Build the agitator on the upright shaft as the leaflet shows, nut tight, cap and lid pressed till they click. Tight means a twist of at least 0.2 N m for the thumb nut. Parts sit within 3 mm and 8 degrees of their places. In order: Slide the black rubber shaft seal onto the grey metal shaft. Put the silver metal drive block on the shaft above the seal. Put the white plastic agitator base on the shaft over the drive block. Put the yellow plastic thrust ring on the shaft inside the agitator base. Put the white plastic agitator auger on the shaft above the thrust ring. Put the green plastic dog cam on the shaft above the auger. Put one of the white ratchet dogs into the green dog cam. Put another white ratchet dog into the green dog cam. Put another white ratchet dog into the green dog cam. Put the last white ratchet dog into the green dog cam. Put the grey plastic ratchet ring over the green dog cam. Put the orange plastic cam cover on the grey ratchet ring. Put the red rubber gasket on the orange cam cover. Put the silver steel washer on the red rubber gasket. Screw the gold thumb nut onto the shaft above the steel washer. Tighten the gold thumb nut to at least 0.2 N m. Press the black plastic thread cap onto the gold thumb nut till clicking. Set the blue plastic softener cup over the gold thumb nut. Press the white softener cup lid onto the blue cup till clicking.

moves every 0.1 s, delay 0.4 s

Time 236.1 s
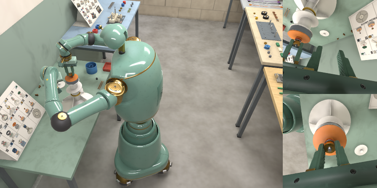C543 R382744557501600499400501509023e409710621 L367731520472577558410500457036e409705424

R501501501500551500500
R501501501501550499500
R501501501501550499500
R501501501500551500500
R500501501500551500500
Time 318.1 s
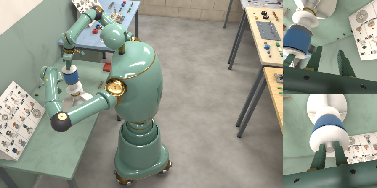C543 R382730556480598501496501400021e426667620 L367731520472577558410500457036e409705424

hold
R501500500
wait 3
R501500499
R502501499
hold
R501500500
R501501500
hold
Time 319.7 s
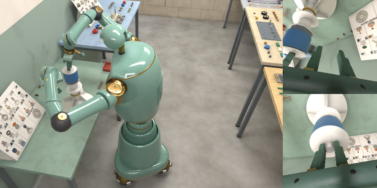C543 R382731556480598502496501400021e426667620 L367731520472577558410500457036e409705424

hold
R500504500
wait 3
R500505500
R501507500
hold
R501508500
hold
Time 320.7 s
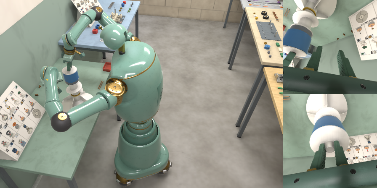C543 R382732556480598501496501400021e425667620 L367731520472577558410500457036e409705424

R501509499
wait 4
R501507500
R501505500
R501503500
R501501500
R501499500
R501498499
hold
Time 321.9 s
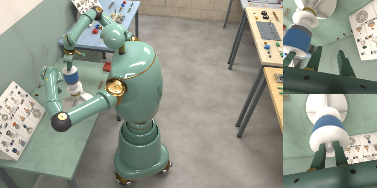C543 R382732556479598501496501400021e426667620 L367731520472577558410500457036e409705424

R501497499
hold
hold
hold
R501500499
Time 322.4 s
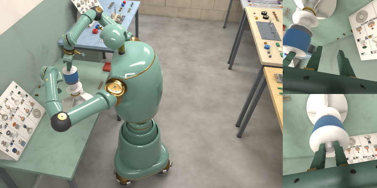C543 R382732556480598502496501400021e425667620 L367731520472577558410500457036e409705424

hold
R500501499
R501502499
R501502499
R501502499
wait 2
R501501500499500499525
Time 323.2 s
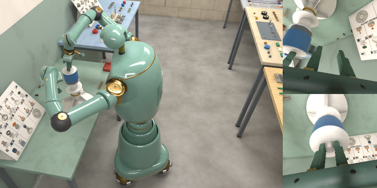C543 R382732556480598502496501400021e425667620 L367731520472577558410500457036e409705424

R501500500
R501499500500500500500
R501497500
R501491500
R500484500
R501475502
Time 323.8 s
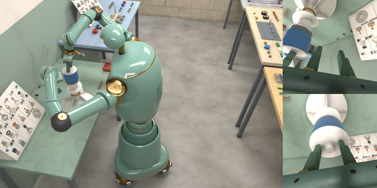C543 R382732556480598501496500400046e425668620 L367731520472577558410500457036e409705424

R502470506
R503475519
R504484533
R505491541
R506494542
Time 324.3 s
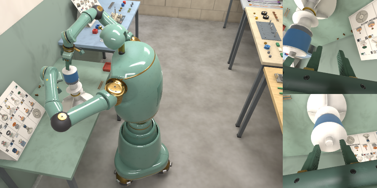C543 R382723556479598501496501400046e429663620 L367731520472577558410500457036e409705424

R506496543
R507497542
R506498538
R505499531
R504500524
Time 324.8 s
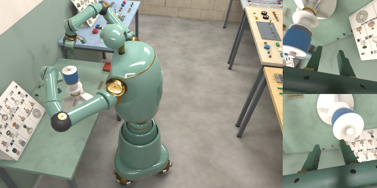C543 R384716576479598501496500400046e438665638 L367731520472577558410500457036e409705424

R503500519
R502499515
R502499511
R502499506
hold
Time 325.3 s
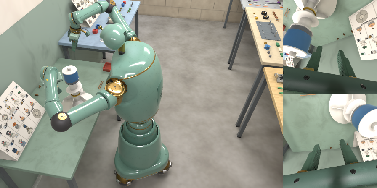C543 R387716593479598501496500400046e445669649 L367731520472577558410500457036e409705424

hold
hold
hold
hold
hold
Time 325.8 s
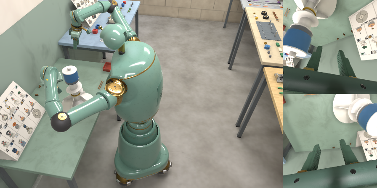C543 R387715597480598501496501400046e447670651 L367731520472577558410500457036e409705424

hold
hold
hold
hold
hold
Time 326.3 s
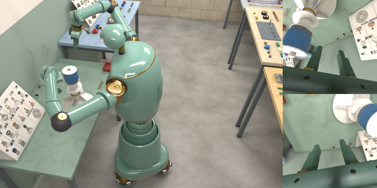C543 R387715597480598502496501400046e447669651 L367731520472577558410500457036e409705424

hold
hold
hold
hold
hold
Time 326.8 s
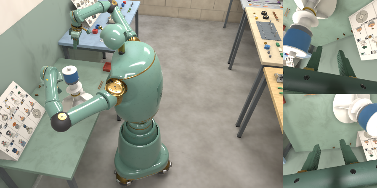C543 R387715597480598502496501400046e447669651 L367731520472577558410500457036e409705424

done
